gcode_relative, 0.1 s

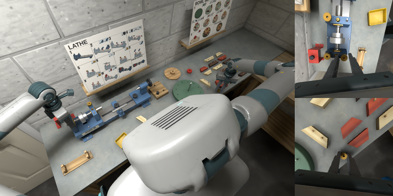R 329 -786 18, 0 1 -100, -77 -64 0, 23. L 559 208 200, -1 0 -100, -97 -22 1, 35. Base. Camera 49 83 926, 47 -34 -82, -57 -82 1

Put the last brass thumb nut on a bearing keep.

T1 G91 G1 X0.0 Y0.0 Z0.0 A0.0 B0.0 C0.0 S0.3
T2 G91 G1 X-0.9 Y-0.3 Z-0.9 A0.1 B0.0 C11.2 S35.4
